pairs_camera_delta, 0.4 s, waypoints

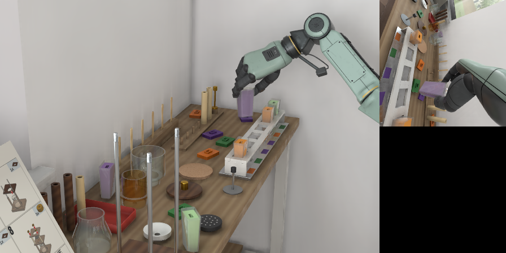R 154 -95 1744, -38 57 73, -85 10 -52, 24, tips 20 27 149, 20 86 149, 8 54 78, -13 51 69. Base. Camera 681, 1 -94 -35

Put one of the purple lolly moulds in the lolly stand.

position x=+22 y=+17 z=-48 rotation rx=+6.7 ry=-25.2 rz=-5.5 grip=-14 thumb thumb_x=+0 thumb_y=+4 thumb_z=-1 index index_x=+1 index_y=-4 index_z=-1 middle middle_x=+0 middle_y=+0 middle_z=+0 ring ring_x=+0 ring_y=+0 ring_z=+0 | base forward=+0 left=+0 turn_left=+0.0
